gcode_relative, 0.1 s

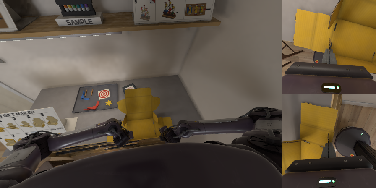R 253 -190 858, 23 -1 -97, -94 -26 -22, 2. L 285 72 864, 23 0 -97, 10 -99 3, 2. Base. Head -9 54. Camera 126 -11 1588, 57 -9 -81, -15 -99 0

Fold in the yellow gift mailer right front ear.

T1 G91 G1 X1.3 Y0.8 Z0.3 A-0.6 B0.2 C2.5 S0.2
T2 G91 G1 X-0.6 Y-2.4 Z0.0 A0.7 B0.2 C-3.5 S0.0
